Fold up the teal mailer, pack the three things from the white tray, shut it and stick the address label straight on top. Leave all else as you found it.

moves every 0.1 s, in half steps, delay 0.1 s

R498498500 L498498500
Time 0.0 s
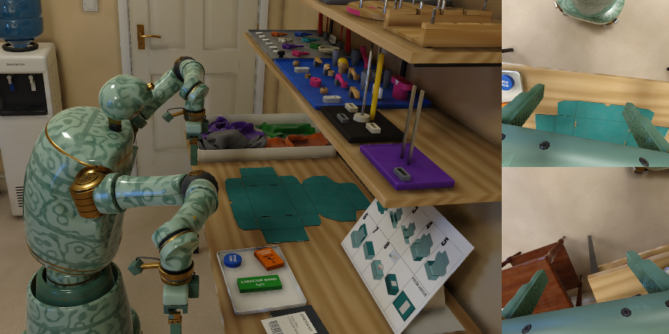C526 R469702462500600500492500600110e474656533 L460681633501600500491500600110e446628704

R498496500 L498496500
R498486500e496496499 L498486500e488480498
R498474500500500498500e492490497 L496474501500500498500e479462497
R496464499e488480498 L494462499e475452495
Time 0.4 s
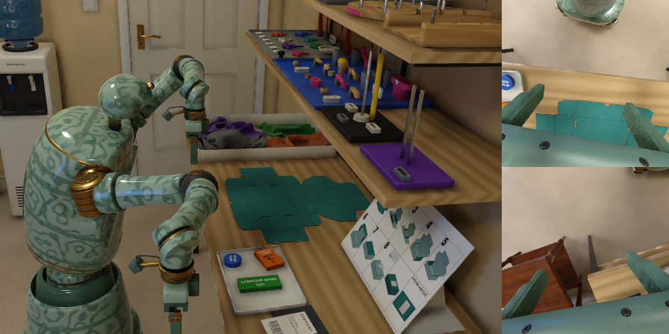C526 R469699462501600500492500600110e473655533 L460678633501600500491500600110e444624703

R494456499e484470498 L494456499e475450494
R498446500e481462497 L498448500e473446492
R498444500e481460497 L498444500e473446494
R498450500e483462496 L498450500e477450493
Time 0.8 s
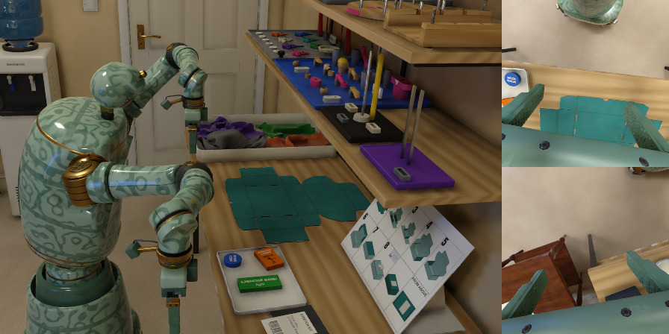C526 R468690462501600500492500600110e470650533 L460669633501600500491500600110e440616702

R498460500e484468498 L498460500e483458494
R500462500e484468498 L500462500e485460496
R500456500e484464498 L500456500e485456494
R498454500e484462498 L498454500e483454494
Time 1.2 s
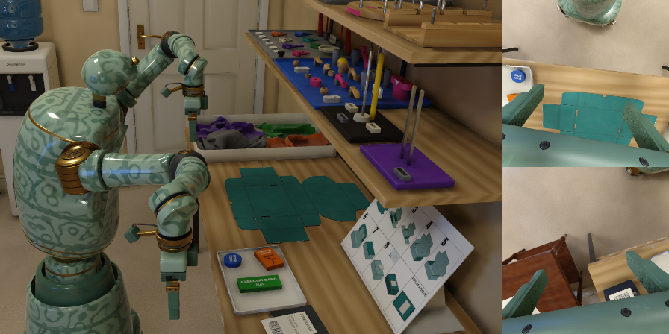C526 R468681462501600500492500600110e467642532 L460660633501600500491500600110e436606701

R498456500e484462498 L498456500e485456494
R498458500e484464498 L498458500e485458494
R500460500e486466498 L500460500e487458496
R500458500e483464496 L500458500e487456496
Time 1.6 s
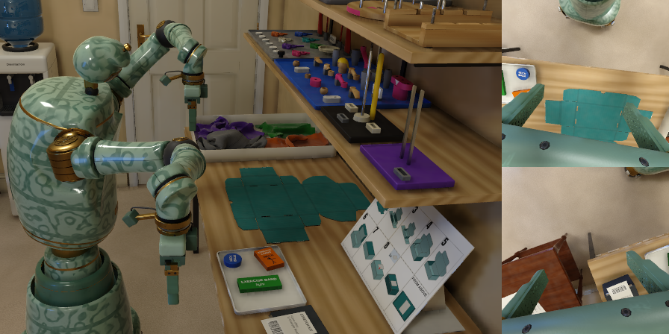C526 R468671462501600500492500600110e463634532 L459651633501600500491500600110e432597700

R498454500e483460496 L500454500e487454494
R500450500e483458496 L500450502e485452494
R500456500e485464496 L498456502e487456496
R500456500e485462496 L500456500e489456493
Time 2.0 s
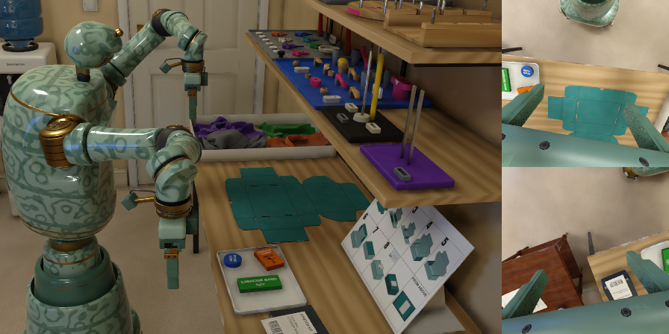C526 R468662462501600500492500600110e460626531 L460641633501600500491500600110e429588699

R500456502e485462496 L500458500e489456493
R500454500e485462496 L500456500e489456493
R500460500e487466496 L500460500e491460493
R500468500e490472497 L500468500e495464495
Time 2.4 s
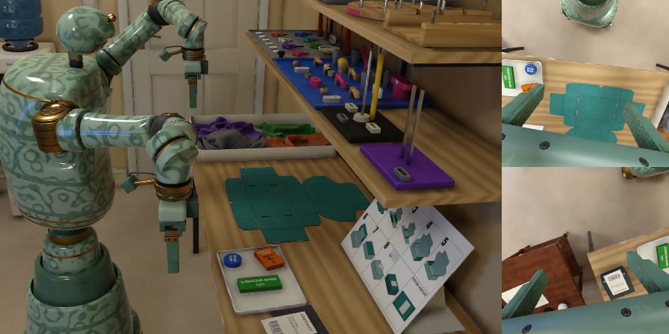C526 R468653462501600500492500600110e457618531 L460632633501600500491500600110e427578697

R500480502e492484497 L502478500e497472496
hold
R500498500500500502500 L500498502
L500500502500500502500
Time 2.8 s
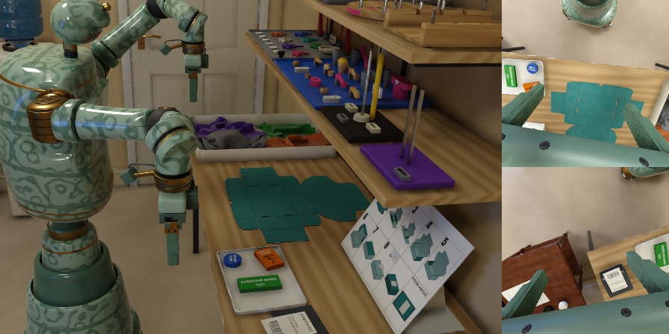C526 R468650462500600500492500600110e455615530 L460629633501600500492500600110e426573697

R500496500500500500500
L498496500500500500500
hold
L498498500 B501501501
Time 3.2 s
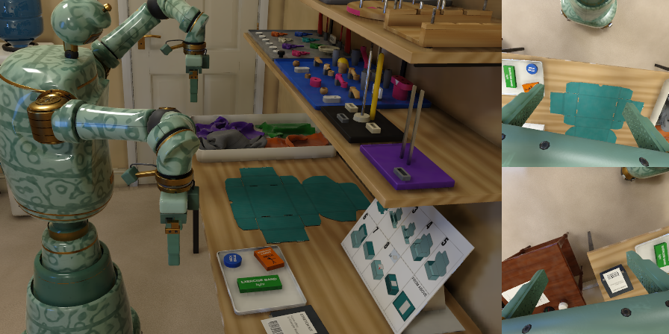C526 R469650462500600500492500600110e455615530 L460629633500600500491500600110e427573697

B505504503
B509508505
B512511506
B516513508
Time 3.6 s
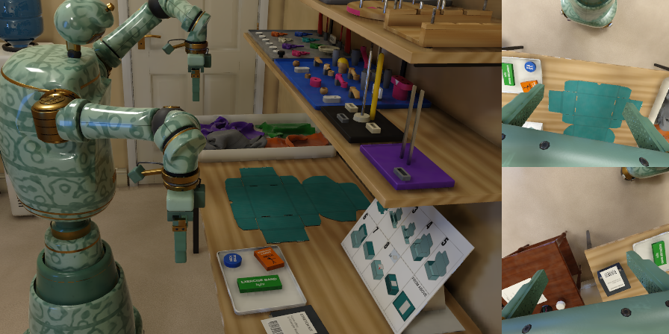C526 R472650465500600500491500600110e458615533 L462629636501600500490500600110e428573699

B519516510
B522519512
B524521513
B524521514
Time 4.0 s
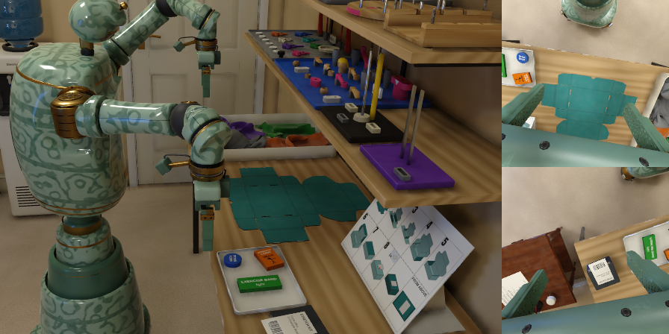C526 R486650478500600500488500599110e470615546 L470629649501600500487500599110e434573711

B525522514
B525522514
B525521513
B523520513
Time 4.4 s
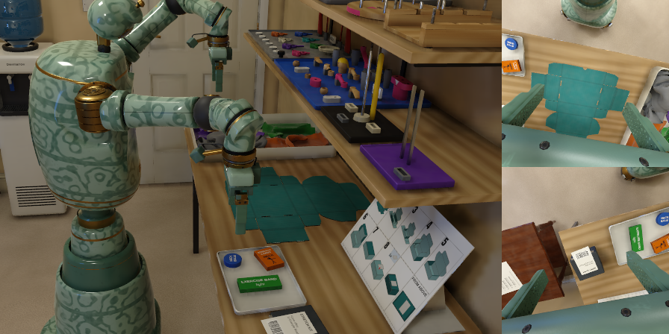C526 R501650494500600500484500599110e482615560 L478629663500600500483500599110e439573724

B522519512
B518516510
B515513508
B512510506
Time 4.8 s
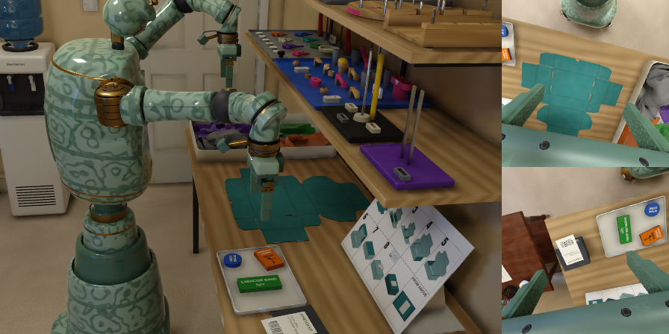C526 R512649506500600500481500598110e490615572 L484629674500600500480500598110e443573734

B508507504
hold
hold
hold
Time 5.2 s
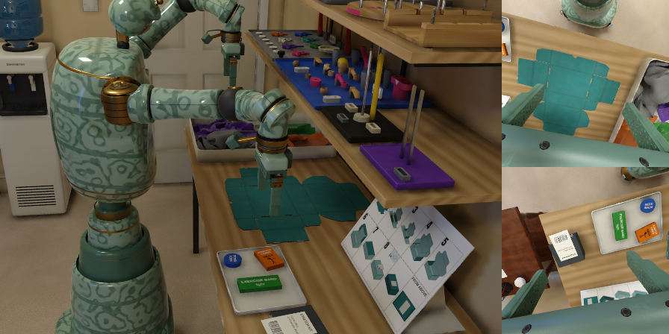C526 R514649509500600500480500598110e493615574 L485629677500600500479500598110e444573736

hold
hold
hold
hold
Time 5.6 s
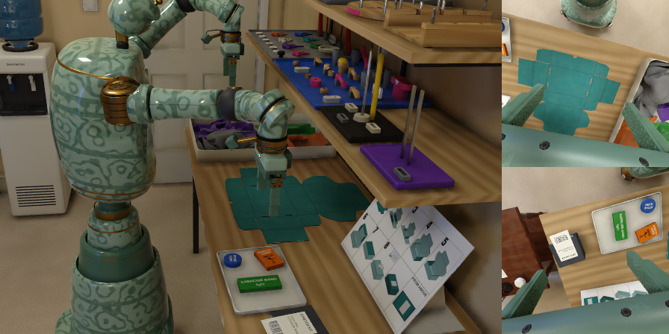C526 R514650509500600500480500598110e493615574 L485629677500600500479500598110e444573736

hold
L500502500
L508508500500502498500
L516516496500506496500e516516498
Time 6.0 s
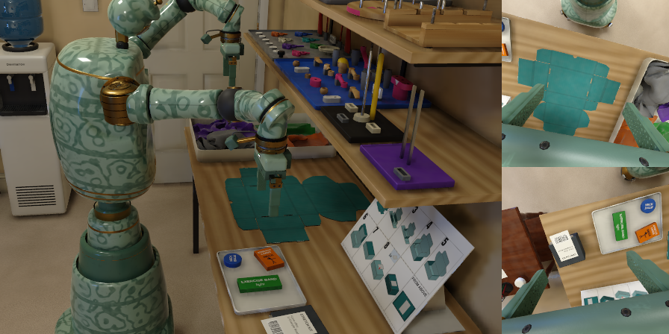C526 R514650508500600500480500598110e493615574 L486630677501600500480500598110e444573736

L526524491502508494500e526530499
L536534489502510492500e536542495
L546546487502512490500e542552493
L554556483500514488500e546566495
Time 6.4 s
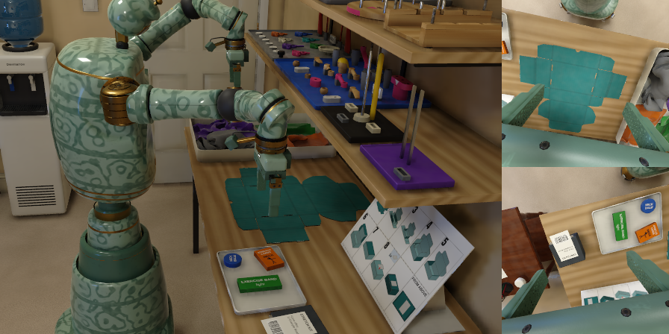C526 R514650508500600500480500598110e493615574 L493637675506600501487500599110e451582735

L558562477498514486500e546576495
L561570473496514482500e548590491
Re500498500 L563576469496514480500e544602489
L563582467494512480500e540614487
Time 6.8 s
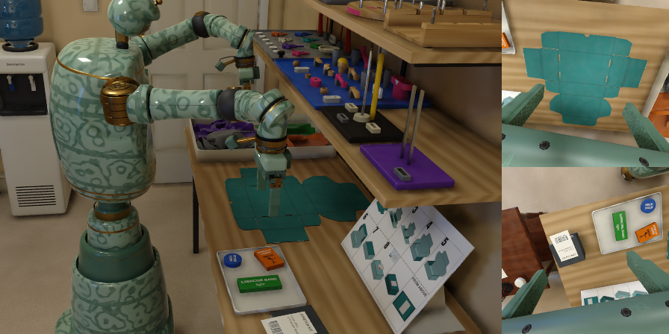C526 R514650508500600500480500598110e493615574 L506651669517599498497503600110e461600733

L561588467494510480500e532620483
L559596469492506480500e524630480
L555598471492500480500e512634478
L548600477492496480500e498636478
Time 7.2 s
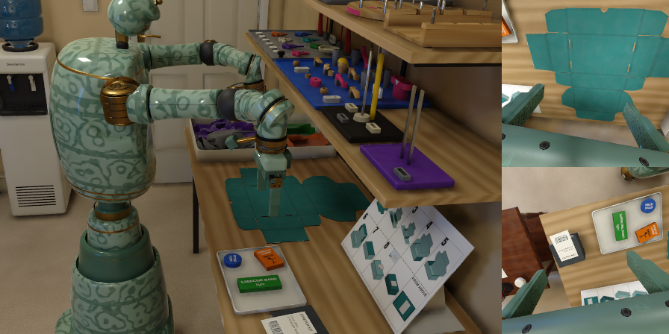C526 R514650508500600500480500598110e493615574 L517668663527596493502507600110e466619730

L538604485494492482500e485636474
L528608493496490484500e475632472
L518608502500486488500e465624471
L508608510502484490500e457616471
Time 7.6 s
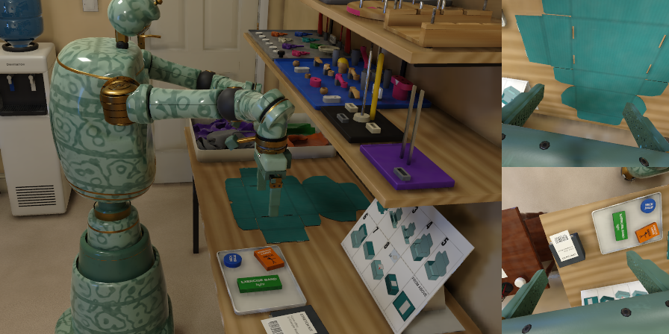C526 R514650508500600500480500598110e493615574 L525690661537592491498510599110e464646724

L498606518504484492500e449606471
L488600522506484494500e445592471
L480594524508484498500e445580473
L476586524508486500500e450566475
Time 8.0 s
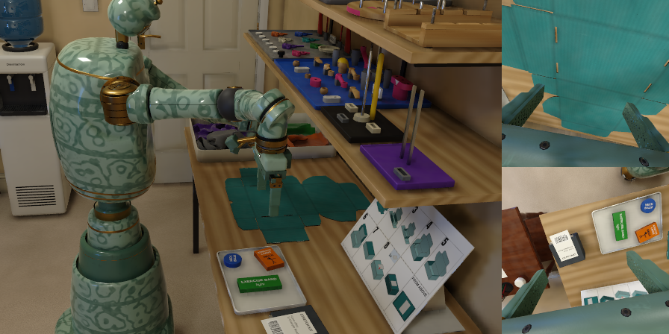C526 R514649508500600500480500598110e493614574 L524712664541591499486507599110e454668718

L474574523508488500500e454554479
L474560521508490500500e460544483
L476544516508492500500e470532487
L482530510e478520490
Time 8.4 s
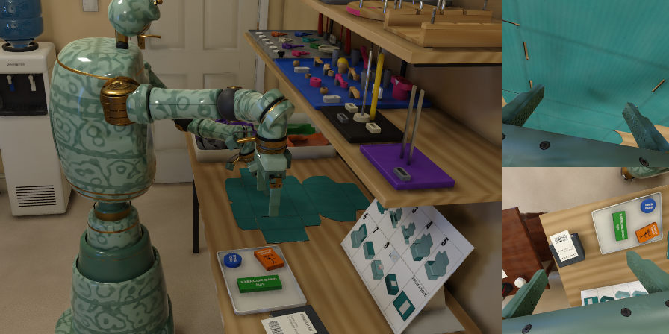C526 R514650508500600500480500598110e493615574 L519727669540591507478502598110e444680714

L492514506502498500500e490508494
hold
hold
hold
hold
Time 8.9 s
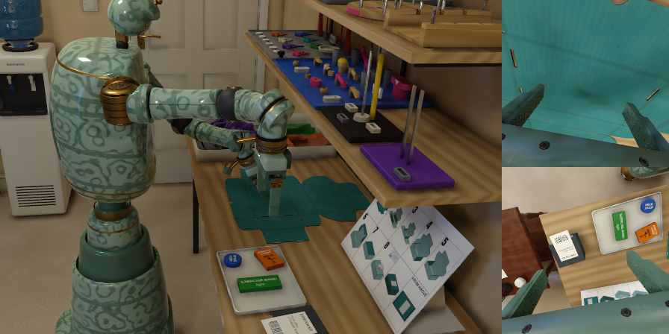C526 R514650508500600500480500598110e493615574 L517730670539591509477500597110e441682712

hold
L498498500
hold
hold
L500498500
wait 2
R496500498
R490502492496500504500
R482504480490502508500
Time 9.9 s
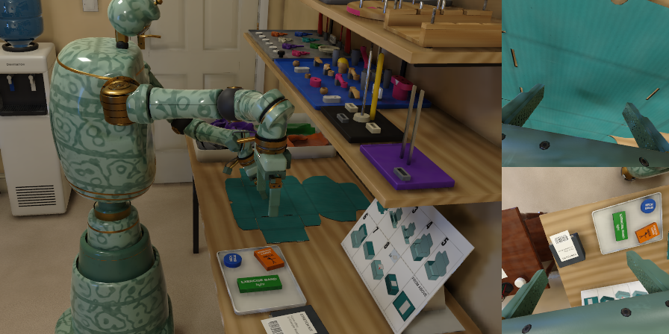C526 R514650508500600500480500598110e493615574 L517729670540591509477500597110e441682712

R473506471484502510500
R463506461478504514500
R453504451472504519500e502534496
R445498443466504523500
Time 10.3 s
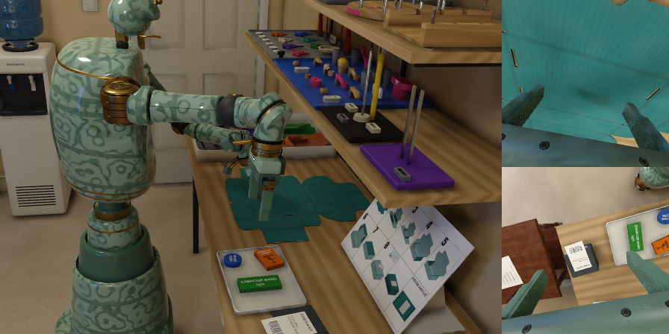C526 R506651500489598485482513597110e493621574 L517729670540591509477500597110e441682712

R439490435461504527500
R433478431455504531500e494562492
R429464427449502535500e492564492
R433446431445498537500e488568492
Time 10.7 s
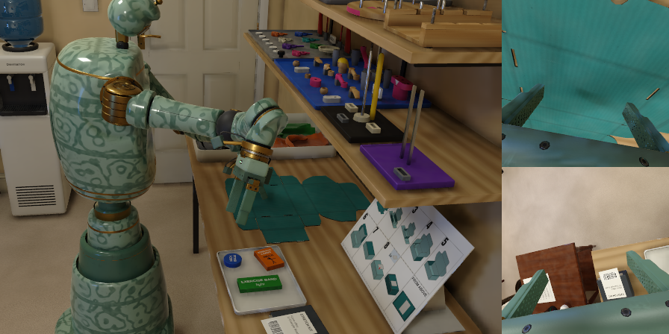C526 R495648487471587460479535591110e492630572 L517729670540591509477500597110e441682712

R439426435437496541500e482578488
R451406445431494543500e476582486
R469388459427490545500e468586485
R492370478423484550500e462588483
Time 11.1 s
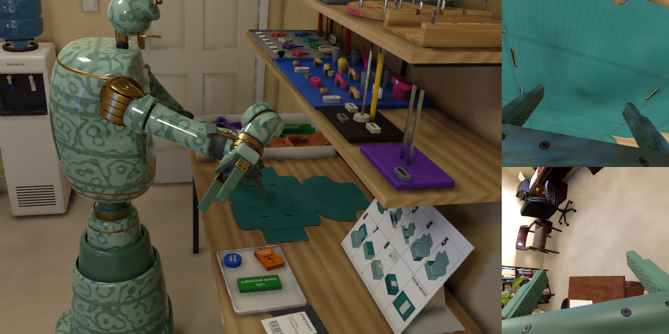C526 R483629474452542423459566563110e487649569 L517729670539591509477500597110e441682712

R520360504417476554500e452592481
R553360535415470554500e442592479
R583370568415464556500e432588475
R602390596415460560500e421584468
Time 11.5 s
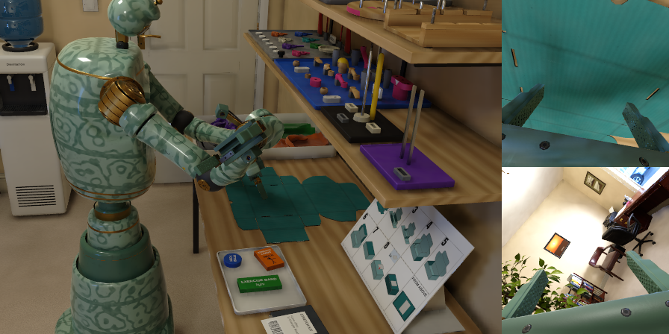C526 R492600480466474410425565509110e476667565 L517729670539591509477500597110e441682712

R602416610417462562500e411576454
R584444610421472564500e401562436
R568464605421480564500e394542420
R572482611419484568500e388522412
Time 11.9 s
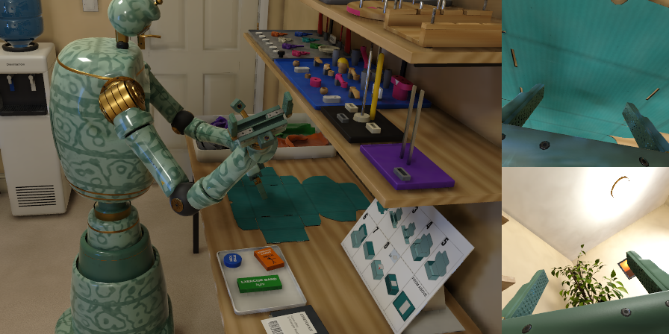C526 R509588500503427432409525469110e462678558 L517729670539591509477500597110e441682712

R597512630418486580500e396502414
R623552644418492590500e419490430
R635592641418498592500e445488449
R626622626420502586500
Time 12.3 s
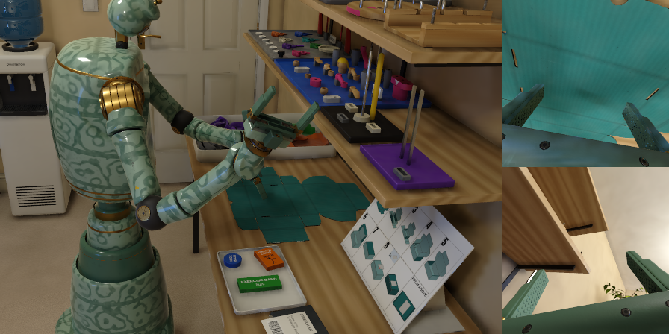C526 R531594527555419481418452467110e443680542 L517729670540591509477500597110e441682712

R606644610422500582500
R584658602423494577500
R556656595433484573500e485474468
R544670603448472575500e491476472
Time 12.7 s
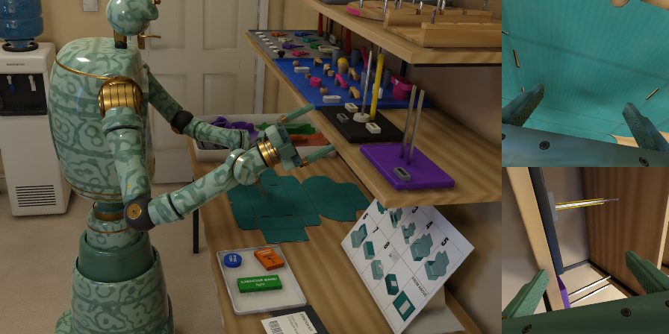C526 R551627551592468520465407510110e437677536 L517729670540591509477500597110e441682712

R510628602463462567500e501468470
R474608601473458563500e505464468
R452604601475456561500e507466472 L496496498500500500500
R442594593473456559500e509464474
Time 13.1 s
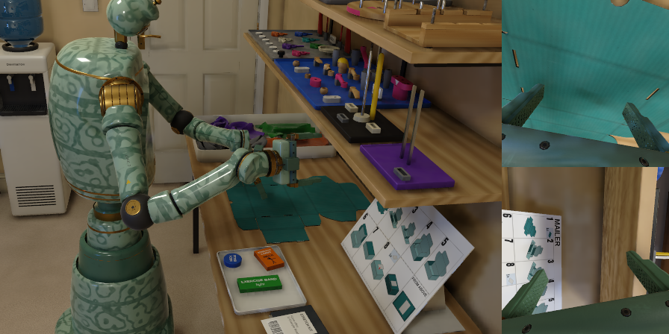C526 R550649569589510545498403525110e436673532 L517729670540591509477500597110e441682712

R420588582471454553500e506466476
R399580572471452547500e502472478
R385572564469450541500e498478482
R381564556469450533500e496482486
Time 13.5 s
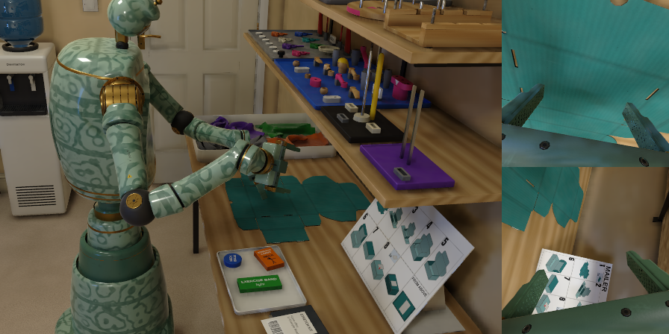C526 R533668586561549563520414547110e437668527 L517729670539591509477500597110e441682712

R379556548471448527500e494486488 L500500502
R381548538474450522500e494488490
R389540528476452520500e494488490
R398532518480456516500e496490494
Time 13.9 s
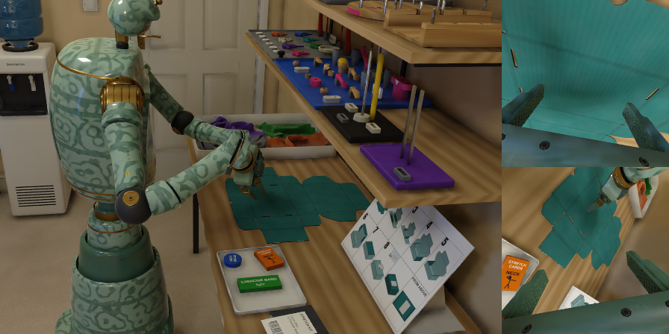C526 R505681596523572565512431572110e434665524 L517729670539592509477500597110e441682712

R410524510482460512500e496492494
R422520506484464510500e498492494
R438514503488470508500e500492496
R452510501492476506500e500494496
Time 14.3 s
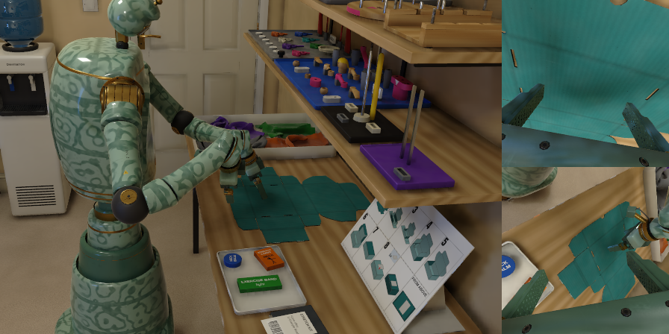C526 R490685597503580560499439580110e433664524 L517729670539592509477500597110e441682712

R464504499494482504500e500496496
R478502498496488504500e502498498
R490500500
hold
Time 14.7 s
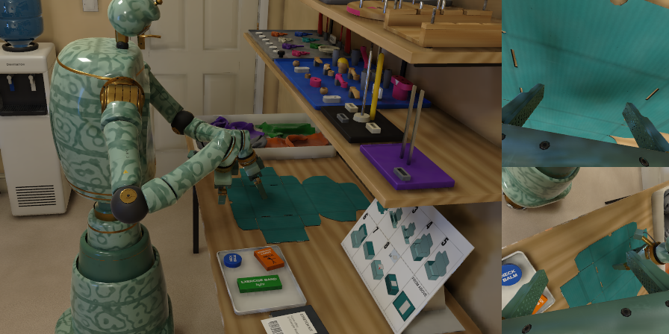C526 R484686597494582557492442581110e433664523 L517729670539592509477500597110e441682712

hold
L502500500500500500494
L520506504
L538514509500498500491
L546520511
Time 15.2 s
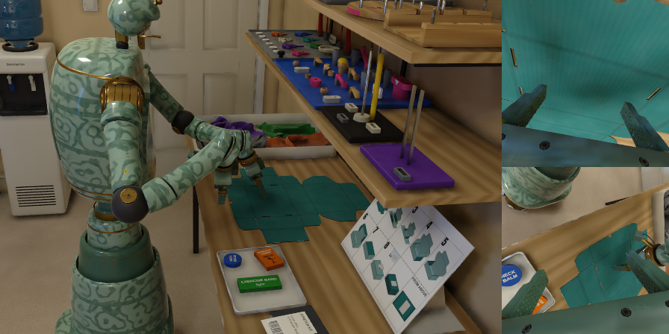C526 R484687597494582557492442581110e433663523 L520730671539591509477500597096e444680711

L544520509500500500494
L546520511500500500500
L544520511
L528518507
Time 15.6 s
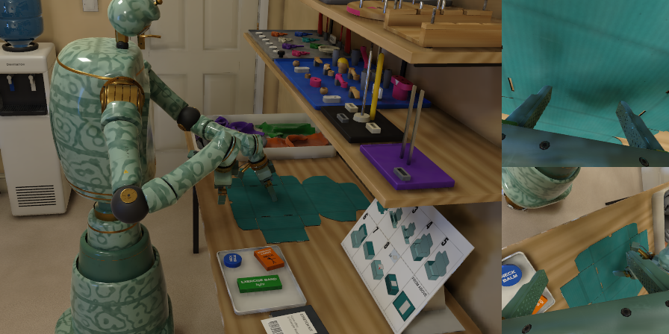C526 R484687597494582557492442581110e433663523 L529734672539592510476500597091e448676708

L508516502
L500516502
L496516500
L486510496498500502500
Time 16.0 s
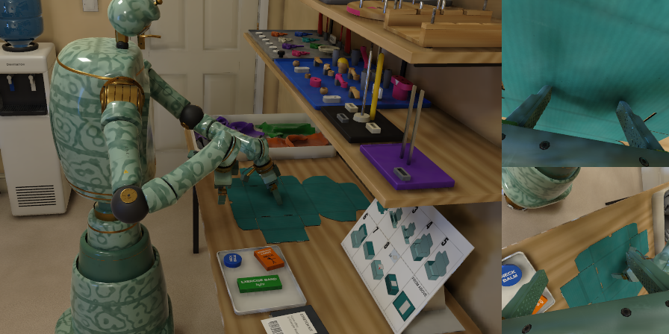C526 R484687597494582557492442581110e433663523 L532739674539592510476500597090e450674705

L468508493498502506500
L446508487498504508500
L430508485498504506500e463536531
L422508484498504506500
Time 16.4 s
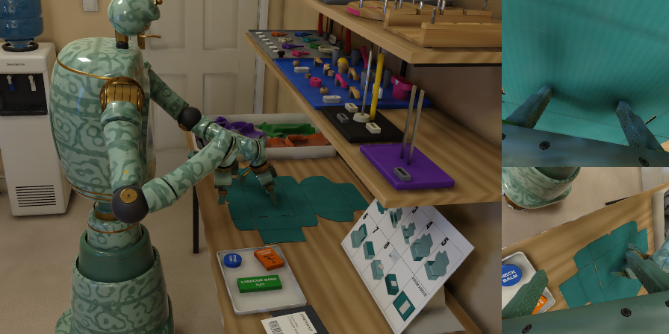C526 R484687597494582557492442581110e433663523 L525739672536593508478500597090e445679709

L422508484498504508500
L420508484498504510500
L420508484498506510500
L422508484498506508500
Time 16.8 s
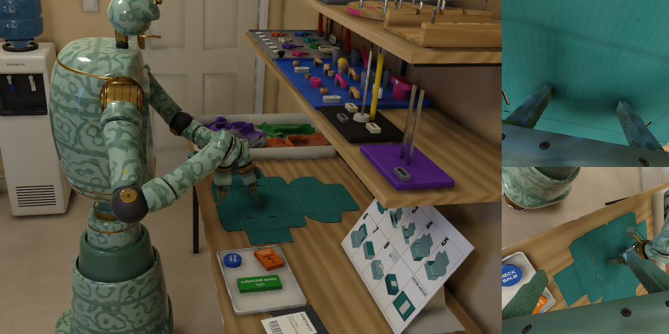C526 R484687597494582557492442581110e433663523 L510739668533594506481500598090e436686713

L424506483498504508500
L422506484498504510500e462522509
L420506482498504510500e460522509
L420506484500504508500e458522507
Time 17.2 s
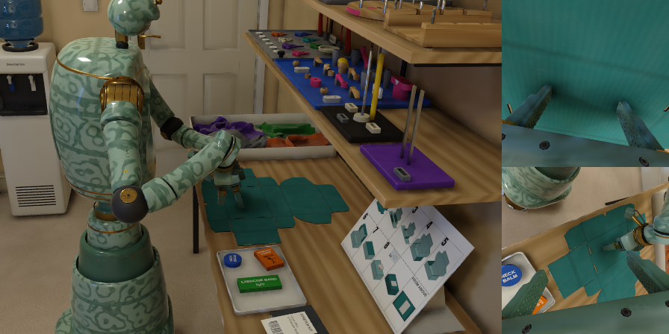C526 R484687597494582557492442581110e433663523 L497739665530595504484500599090e430690714

L420506484498506508500
L422506484498506508500
L426506485500504508500
L436506487500504508500
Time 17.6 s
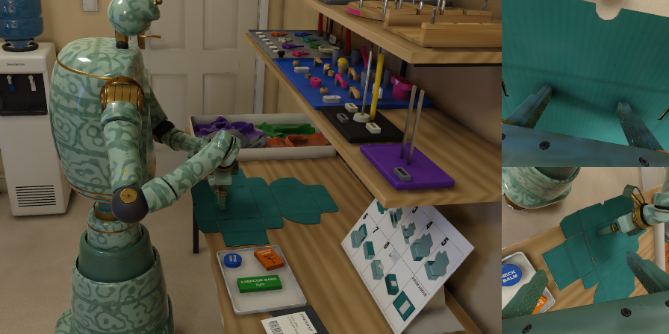C526 R484687597494582557492442581110e433663523 L479739661525597503489500599090e419695715

L446506489500502508500
L468506495
hold
hold
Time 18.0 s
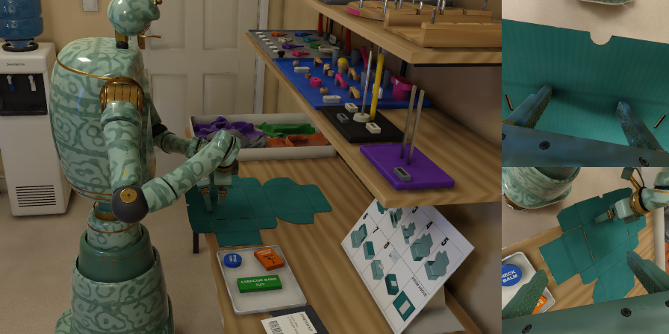C526 R484687597494582557492442581110e433663523 L471739660522598502490500599090e415697715

hold
L496488500
L500476502e506498498
L524478508498498502500
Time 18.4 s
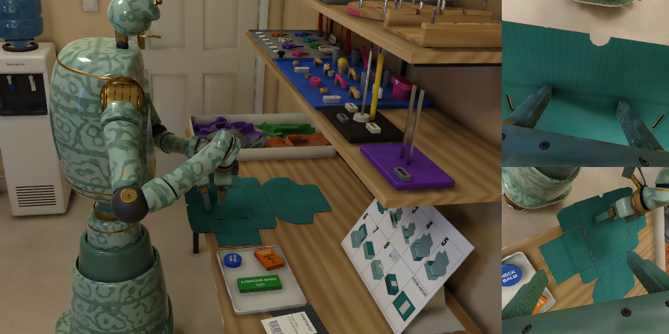C526 R484687597494582557492442581110e433663523 L470738660521598502490500599091e415697714

L548490515498494504500
L558500517498490506500
L560502515500490506500
L560500513500492506500
